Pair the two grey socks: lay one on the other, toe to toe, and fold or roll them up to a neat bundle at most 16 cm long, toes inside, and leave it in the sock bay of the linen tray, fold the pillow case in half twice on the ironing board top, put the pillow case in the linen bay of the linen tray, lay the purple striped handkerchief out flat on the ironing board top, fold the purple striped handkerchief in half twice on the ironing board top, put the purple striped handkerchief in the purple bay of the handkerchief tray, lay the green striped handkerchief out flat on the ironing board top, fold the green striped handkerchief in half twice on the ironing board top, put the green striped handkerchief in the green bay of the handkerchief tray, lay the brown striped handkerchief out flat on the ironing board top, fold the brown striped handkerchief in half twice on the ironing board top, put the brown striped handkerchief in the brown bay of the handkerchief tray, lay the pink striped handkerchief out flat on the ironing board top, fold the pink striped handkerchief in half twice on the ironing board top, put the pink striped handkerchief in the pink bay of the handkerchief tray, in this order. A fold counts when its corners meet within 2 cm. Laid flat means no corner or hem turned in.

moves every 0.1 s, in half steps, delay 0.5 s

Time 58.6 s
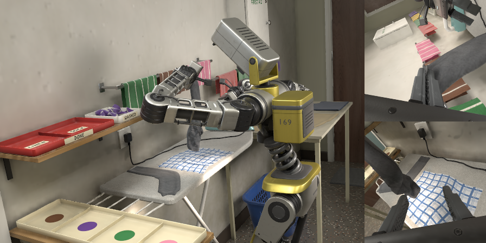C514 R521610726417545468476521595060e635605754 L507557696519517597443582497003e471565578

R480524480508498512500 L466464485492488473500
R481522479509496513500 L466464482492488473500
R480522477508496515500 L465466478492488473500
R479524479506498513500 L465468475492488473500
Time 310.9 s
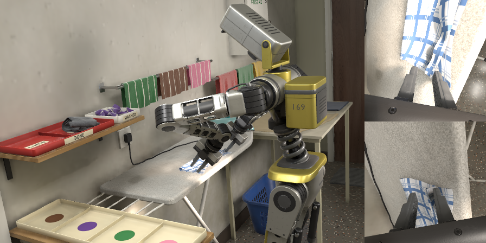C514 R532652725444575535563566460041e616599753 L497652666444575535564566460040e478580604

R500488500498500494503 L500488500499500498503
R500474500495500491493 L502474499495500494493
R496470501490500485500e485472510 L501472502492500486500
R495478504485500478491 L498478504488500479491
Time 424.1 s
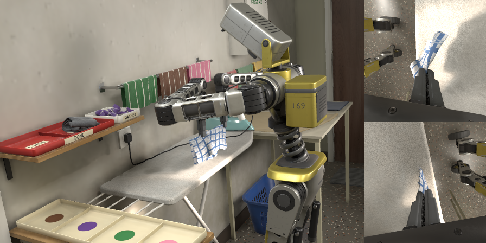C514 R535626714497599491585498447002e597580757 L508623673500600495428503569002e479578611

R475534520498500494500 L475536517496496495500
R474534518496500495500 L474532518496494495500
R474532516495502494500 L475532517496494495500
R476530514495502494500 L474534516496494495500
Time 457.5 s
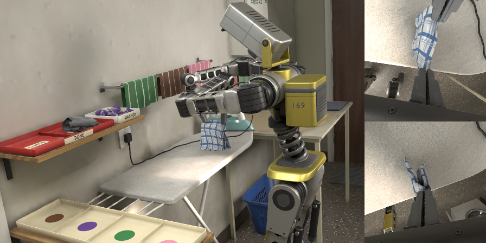C514 R515621727528596506553479582002e568562745 L535621714491595530553479582002e497581641

R476510470 L476510470500500500500
R478514469502500499500 L478516469
R479520471 L481522469502500499500
R480526472503500500500 L482526471
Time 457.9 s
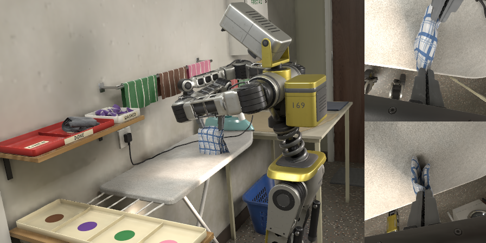C514 R510625721528596506553479582002e562564741 L530625708491595530553479582002e492583635

R484526474503500500500 L482526474502500499500e483510465
R486526476502500499500e479508473 L483526475
R484526477 L484528477502500499500e489512467
R481528477502500499500e479514473 L484532477
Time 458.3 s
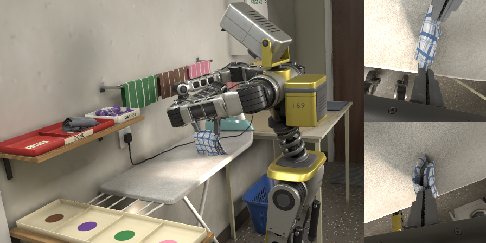C514 R505628715529596507553478582002e556566735 L525628702491595531553478582002e487586627

R484530477 L485532478
R487536477 L485534478502500499500
R485532478 L487528480
R487532477503500500500 L487530480
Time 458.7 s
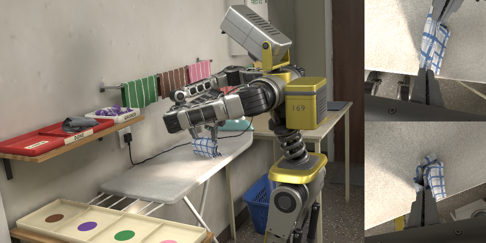C514 R501634709529595508552477582002e551568730 L521634696492594532552477582002e484589620

R485530478504500499500 L487532480502500499500
R483530478503500498500 L485534478503500498500e497510461
R483530478503500498500 L487532477505500496500
R483530478504500499500 L484528477506500498500
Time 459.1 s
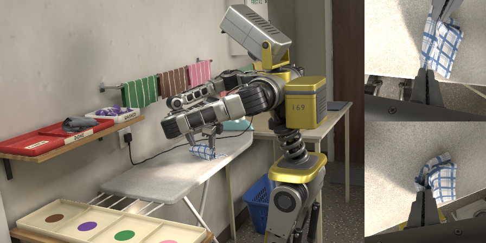C514 R498641704530595509552476582002e547574724 L518641691492594533553476582002e483593613

R484530477504500499500 L483528475504500499500
R486526476506500498500 L484524474505500496500
R490518477 L485516478
R493510485503500498500 L490510485503500498500
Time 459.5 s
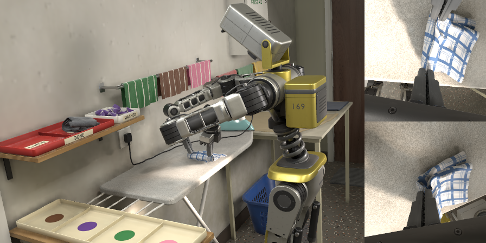C514 R494648699531594511552473581002e543578715 L515648686494594535552473581002e482595605

R495504494 L495504494
hold
hold
hold
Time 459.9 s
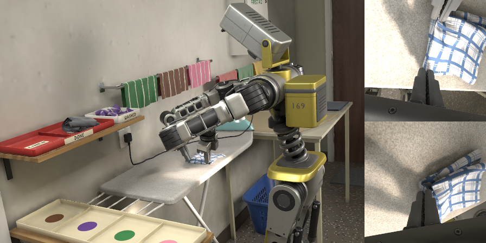C514 R491653694533593514552470580002e540582705 L511654681495593538551470580002e482598596

hold
R500496500500500500515
R498488501
R496470498498500501500
R496458498497500502497
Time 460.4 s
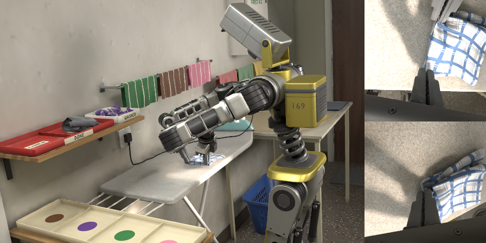C514 R491654693534593515551469580002e539583702 L511654680496592538551469580002e482598594

R511468514491500505500
R529486533486498508497
R536496543485500510500
R538498541483500508500e546488586
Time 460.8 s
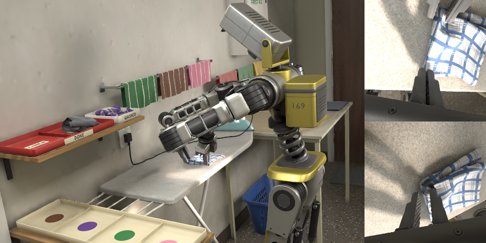C514 R490651693533593514552470580017e539581703 L511654680496592538551469580002e482598594

R536500538485500507500
R535504541488500507497
R537508540488500507500
R538512539488500507500
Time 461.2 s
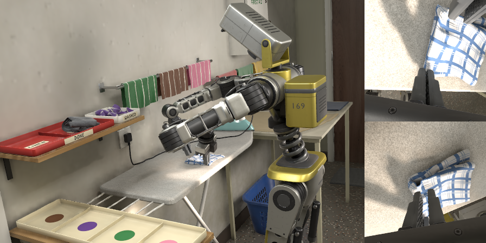C514 R495646699528596506553479583011e545578720 L511654680496592538551469580002e482598594

R535522534488500507500
R528530529489500506500
R521532517
R511526507498500501500
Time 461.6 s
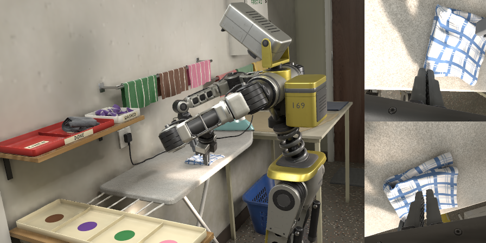C514 R503647708522598496553491584006e556577735 L511654680496592538551469580002e482598594

R503516500
hold
hold
hold
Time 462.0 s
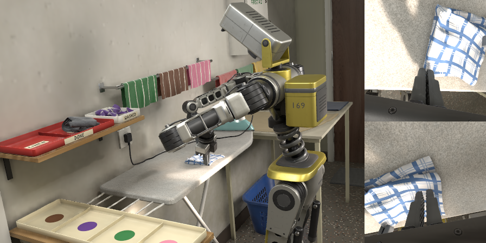C514 R509653714517598489554500584006e565580743 L511654680496592538551469580002e482598594

hold
R502500499
R502502499
hold
R500504500
R500504500
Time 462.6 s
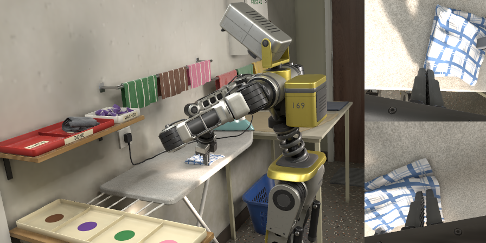C514 R510655714517598489553500585006e566581743 L511654680496592538551469580002e482598594

R498504501
R494502502
R491502502500500500497
R490502500
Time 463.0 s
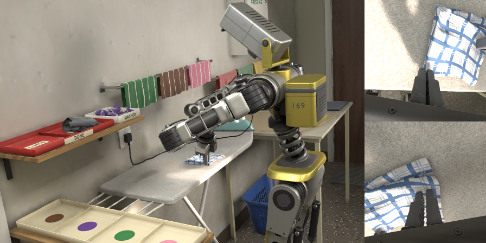C514 R510655714517598489553500584006e566582743 L511654680496592538551469580002e482598594

R491504502500500500507
R491504502
R490504503
R490504503
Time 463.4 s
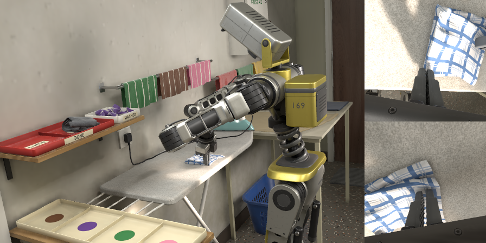C514 R509656714517598489553500585000e565582742 L511654680496592538551469580002e482598594

R490504503
R490504503
R490504503
R490504503
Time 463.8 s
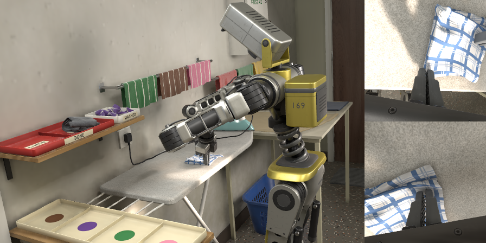C514 R507656714517598489553500585004e563583741 L511654680496592538551469580002e482598594

R492504503
hold
R498504501
hold
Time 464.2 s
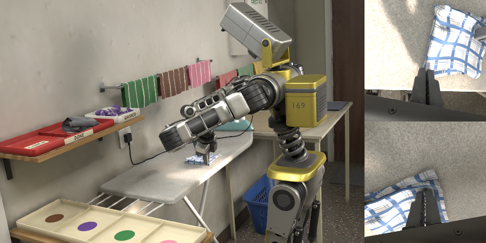C514 R505656715517598489553500585004e562583739 L511654680496592538551469580002e482598594

hold
R498494501 L500496500500500500514
R500484500 L500490500500500500516
R507476499 L500472490
R518474496 L498456481497500500504
R534484491 L485462478490500500500
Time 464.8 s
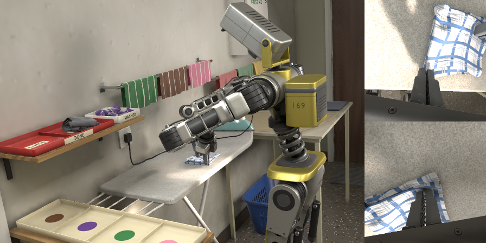C514 R504656715517598489553500585004e561583739 L511654680496592539551469580002e482598594

R547494485 L470476478483502498504
R552500482499500498500 L458488482480502498500
R549500479 L450494489478502497504
R539506482 L448496495475504494500e492472522
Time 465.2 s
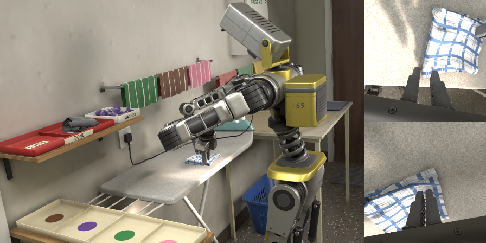C514 R505652715517598489553500585004e563581741 L510648678496592538551469580022e481595593

R526512487e512500508 L449498500474504490500
R515514493 L460500504478502492500
R506512498 L475500504485502494500
R502508499 L488500504
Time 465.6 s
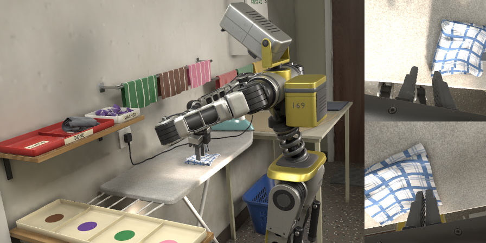C514 R516651711517598489553500585004e570581746 L502645674498597524552481583030e479589593

L496500501497500500505
L500500500500500500500
R500500500 L500500500500500500497
hold
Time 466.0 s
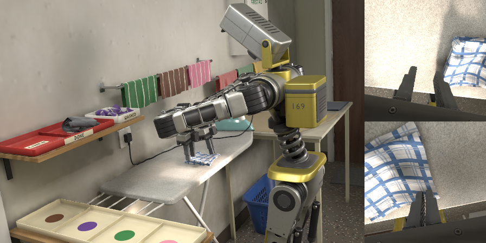C514 R520654709517598489553500585004e572581747 L493644675504600508553491584030e478586599

hold
hold
R500502500
hold
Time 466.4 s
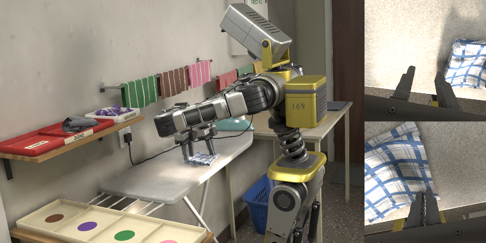C514 R520654709518598489553500585004e572581747 L492644675505600507553491584032e478586600

R500502500
R502502499
R502504499
R500504500
R499502498
R496502495
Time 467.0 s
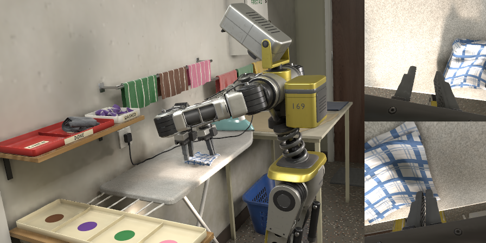C514 R520655709518598489553500585004e572582747 L492644675505600507553492584032e478586600

R495504494
R495504494
R495502494
R495502494
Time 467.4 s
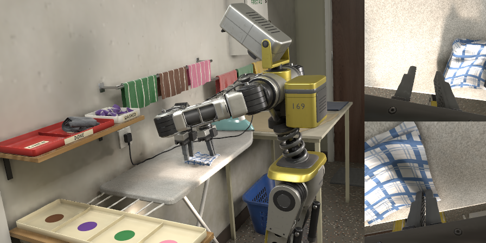C514 R520655708518598489553500585004e572582747 L492644675505600507553492584032e478586600

R495502494
R495504494
R496502495
hold
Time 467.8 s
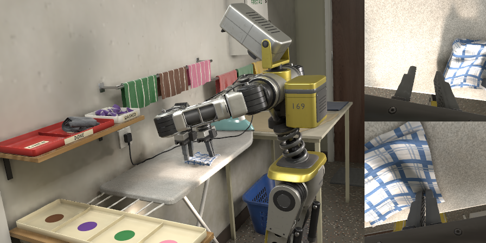C514 R519656707518598489553500585004e570582746 L492644675505600507553492584032e478586600

hold
hold
hold
R500502500
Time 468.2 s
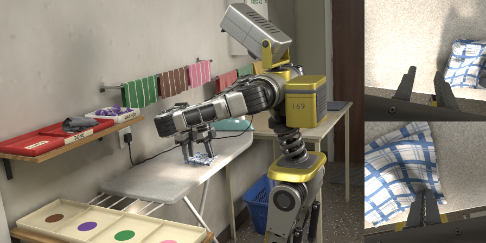C514 R518656706518598489553500585004e569583745 L492644675505600507553492584032e478586600

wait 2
R499504498
R498504497
R495502494
R492502493
R494502492
R494502492
hold
R498502497
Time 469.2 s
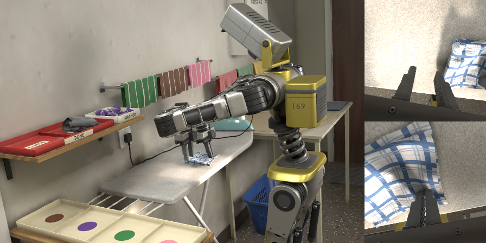C514 R518656706518598489553500585004e568583745 L493644675505600507553492584032e478586600

hold
hold
R502482499 L501500502
R505462503498500501500 L502500506
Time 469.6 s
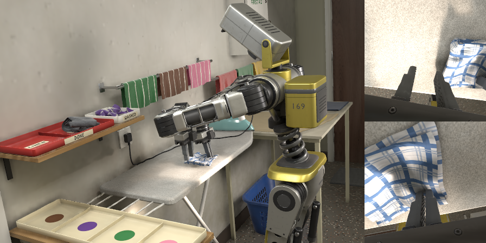C514 R516656704518598489553500585004e567583744 L492644675505600507553492584032e478586600

R516452523 L503502510498500501500
R528452542 L504502512
R536460555 L504500515497500502500
R540468563e556474532 L504500515497500502500
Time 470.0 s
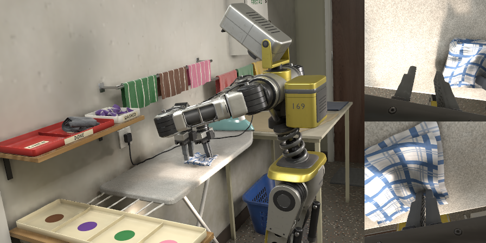C514 R516655704518598489553500585004e567583744 L493644675505600507553492584032e478586600

R541476567 L507504518497500502500
R538482567 L509508524495500504500
R539484566 L511512527495500504500
R540486563 L511512530495500504500
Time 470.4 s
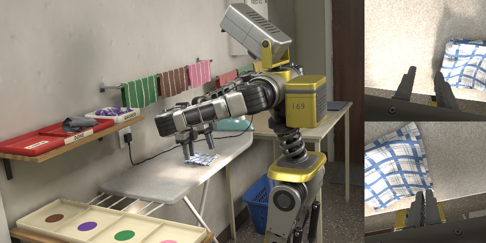C514 R522645712517598489553501584004e576578750 L493645678504600506553493584032e479586604

R533490548 L510510525
R523496533 L508506519498500501500
R511498517 L503502510
hold
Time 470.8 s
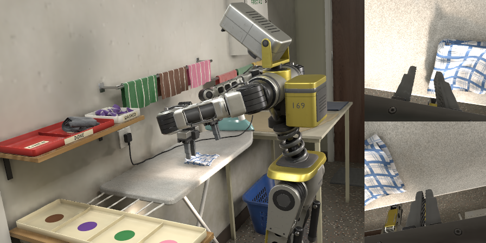C514 R531640727517598488553501585004e589574756 L495646683501600503554497584032e481586611

L500500500
hold
hold
L498504501
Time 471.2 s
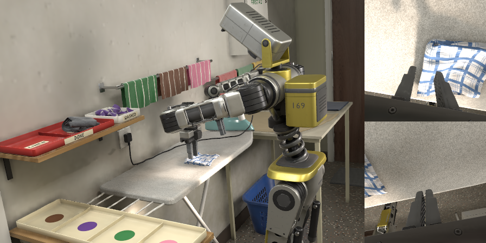C514 R536639735517598488553501585004e596573758 L497648687500600501553500584032e483587616

L498508501498500501500
L498512501
L497512502497500500500
L497510502
L498510504498500501500
L498510504
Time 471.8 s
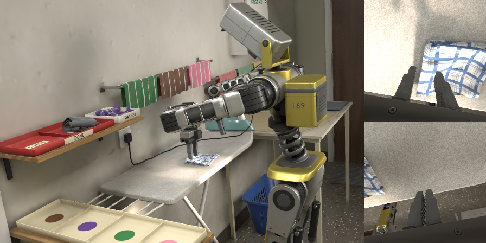C514 R536639735517598489553501585004e596573758 L497648687500600501553500585032e483587617

L498510501
L500510500
L500512500
L500512500
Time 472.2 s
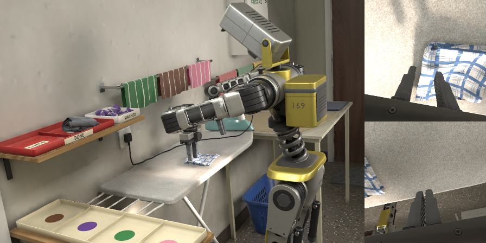C514 R536639735517598489553501585004e596573758 L496651688500600499554501584032e484588618

L500510500
L501510502
L503510500
L500510500
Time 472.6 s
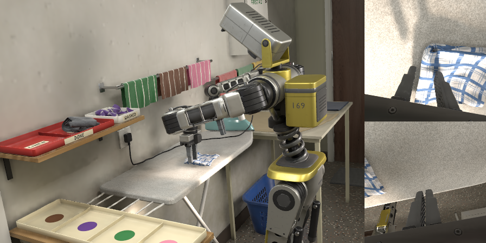C514 R536639735517598489553501585004e596573758 L496653688499600499554502584032e484589618

L499508498
L499506498
L500506500
hold
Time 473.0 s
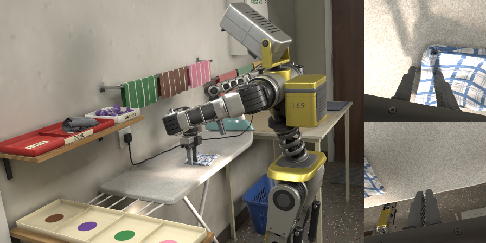C514 R536639735517598488553501585004e596573758 L496656688499600499553502584032e485590618

L500500500
hold
hold
hold
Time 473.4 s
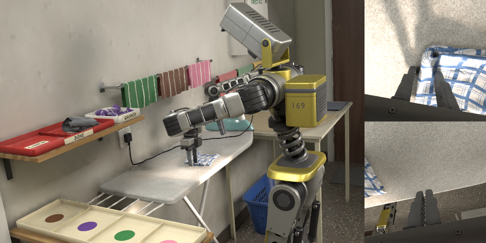C514 R536639735517598488553501585004e596573758 L496657688499600499554501584032e485591618

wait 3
L499504498
hold
L499506498
hold
L499508498
L500508500498500501494
hold
L501508502497500500495
L501508502
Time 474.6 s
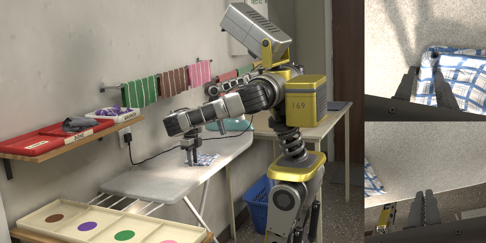C514 R536639735517598489553501585004e596573758 L496657688499600499554501584032e485591618

L501508502498500501493
L504508505
L504508505498500501495
L504508505
L504508505499500498497
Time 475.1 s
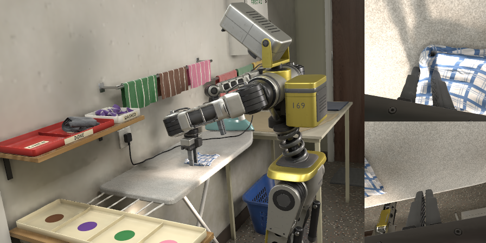C514 R536639735517598489553501585004e596573758 L496657689499600499554501584022e485591619

L505506506
L505506506500500500500
L505508506
L505508506
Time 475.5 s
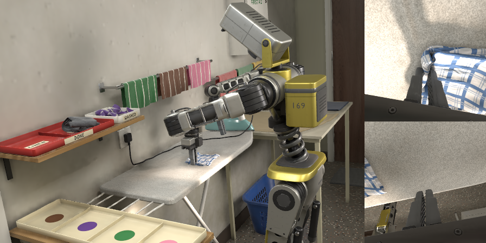C514 R536639735517598489553501585004e596573758 L497657690499600499554502584010e486591620

L505506506
hold
L502508503
hold
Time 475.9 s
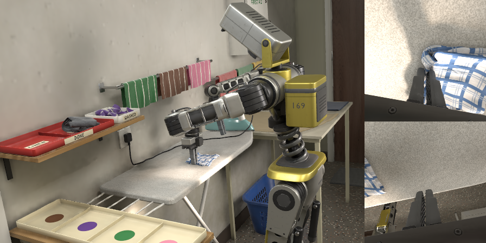C514 R536639735517598489553501585004e596573758 L497657690499600498554502584006e486591621

hold
L502502503
L502496503
L501486502502500499495
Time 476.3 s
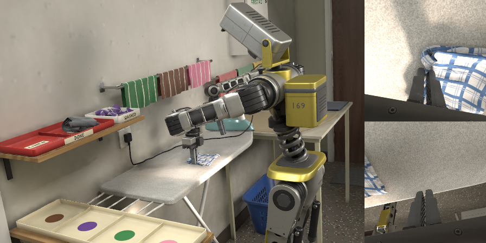C514 R536639735517598489553501585004e596573758 L498657691499600498554502584006e486591622

L500478500
L500476500502500499500
L501476502503500498500
L501480502
L500488500
L500494500
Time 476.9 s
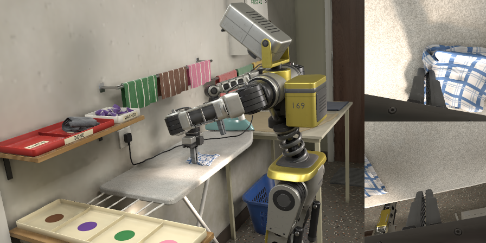C514 R536639735517598488553501585004e596573758 L498655691499600499554502584003e486590621

hold
hold
hold
L501488502
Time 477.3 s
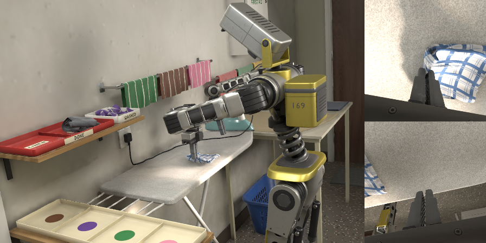C514 R536639735517598488553501585004e596573758 L498650691500600500554500584003e485589621

L502476506
L502462506500502500500
L502452503
L502448503
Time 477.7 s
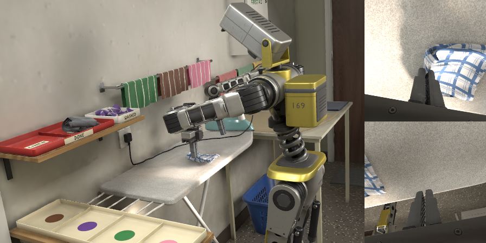C514 R536639735517598488553501585004e596573758 L498650691500600500554500584003e485589621

L503448500
L502446499503496498500e491470495
L499448496506492498500
L498452491508492497500
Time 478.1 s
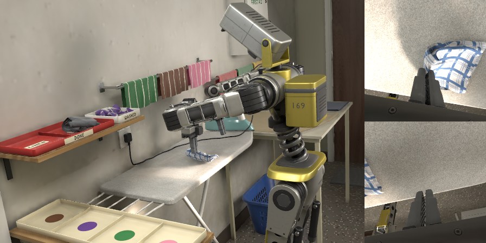C514 R536639735517598488553501585004e596573758 L499642692500600500554500584003e484585622

L500454487506492495500
L499454480506492495500
L497454477508492497500
L494458474508492497500
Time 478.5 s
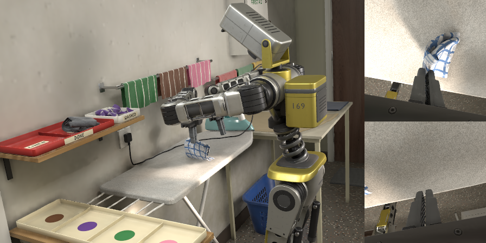C514 R536639735517598488553501585004e596574758 L499630692501600502552497586003e483579620

L493460475506492495500
L492468481505494496500
L494478487503496498500
L498488494
